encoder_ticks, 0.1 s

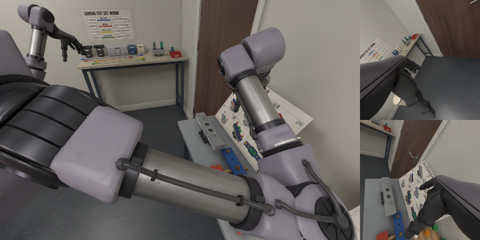R joints 17 67 127 58 -88 44, 478 -435 327, 1 7 -100, 99 -17 0, 72, tips 15 -12 123, 26 105 125, 5 43 75, -11 40 66, -27 38 60. L joints 48 28 98 29 -108 4, 593 425 346, 0 0 -100, -100 0 0, 96, tips 15 12 123, 26 -105 124, 5 -106 125, -16 -106 122, -40 -102 103. Torso joints 516. Base. Camera -51 -409 623, 74 27 -62, 35 -94 1
2243,2814,3489,2706,1045,2546,72,15,-12,123,26,105,125,5,43,75,-11,40,66,-27,38,60,2599,2365,3164,2377,814,2093,96,15,12,123,26,-105,124,5,-106,125,-16,-106,122,-40,-102,103,516,0,0,2048

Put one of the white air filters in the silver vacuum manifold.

2200,2786,3485,2625,1060,2634,65,15,-7,124,25,100,126,5,43,75,-11,40,66,-27,38,60,2599,2366,3164,2377,814,2093,96,15,12,123,26,-105,124,5,-106,125,-16,-106,122,-40,-102,103,516,0,0,2048
